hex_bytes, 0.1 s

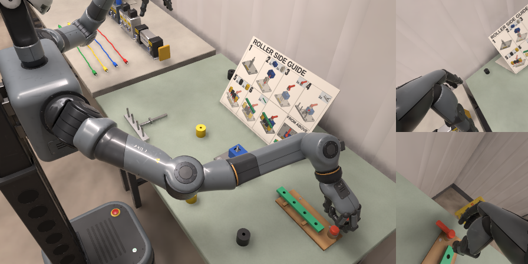R 378 796 488, -1 100 1, 56 1 -83, 39, tips 17 19 123, 26 76 125, 6 75 124, -13 41 66. L -166 553 1258, 0 100 0, -85 0 -53, 96, tips 17 13 122, 29 -106 123, 6 -107 125, -18 -107 121. Base. Camera 892, 0 70 72, 100 0 0

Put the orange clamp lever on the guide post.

80F824869800800800909800800800800800800800800800800800800800800800800800800000800800800800800800800800800800800800800800800
